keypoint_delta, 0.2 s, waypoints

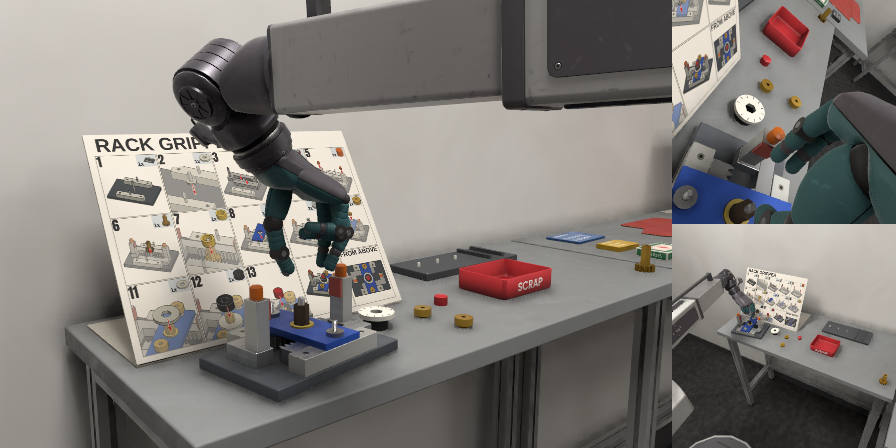R -35 160 714, 0 100 0, 84 0 55, 36, tips 15 22 122, 24 73 123, 6 73 123, -8 31 78, -18 32 70. Camera 280, 0 16 99, 100 1 0

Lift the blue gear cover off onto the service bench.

R491520492504500503497500497t500500500i500499500m500500500r500500500l500500501
